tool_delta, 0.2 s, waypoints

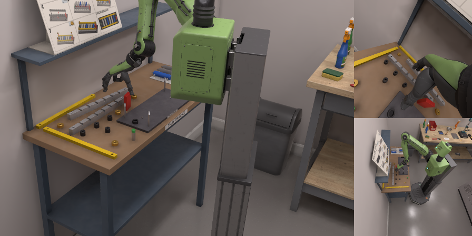R -200 804 1645, 0 100 0, -97 0 24, 96, tips 15 -11 123, 23 102 125, 6 105 125, -10 40 66. Base. Camera 964, 2 49 87, 100 -5 0

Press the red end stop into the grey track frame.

R424516525500500499463t500521501i501478501m500479500r500499501
